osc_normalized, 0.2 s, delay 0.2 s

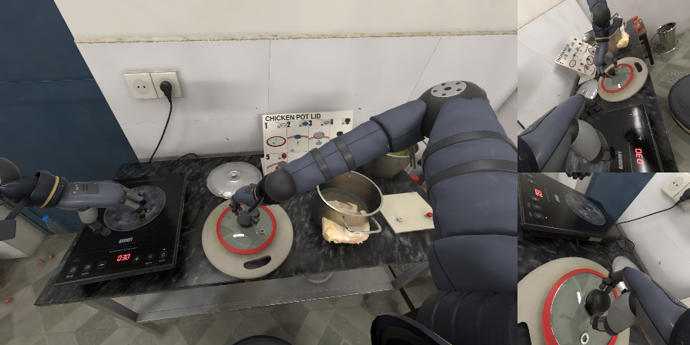R 468 -96 72, 0 -1 -100, 85 53 -1, 49, tips 15 14 124, 24 78 125, 7 79 125, -10 40 66, -21 39 59. L 471 199 173, 0 0 -100, -26 96 0, 60, tips 15 -10 125, 21 -84 125, 4 -84 125, -12 -85 122, -27 -87 109. Base. Head -18 43. Camera 129 -27 575, 69 -23 -68, -31 -95 0

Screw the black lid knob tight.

[0.000, 0.000, 0.000, 0.010, 0.004, 0.127, -0.02, 0.000, 0.000, 0.000, 0.000, 0.000, 0.000, 0.000, 0.000, 0.000, 0.000, 0.000, 0.000, 0.000, 0.000, 0.000, 0.000, 0.000, 0.000, 0.000, 0.000, 0.000, -0.24, 0.000, 0.000, 0.000, 0.000, 0.000, 0.000, 0.000, 0.000, 0.000, 0.000, 0.000, 0.000, 0.000, 0.000, 0.000, 0.000, 0.000, 0.000, 0.000, 0.000]
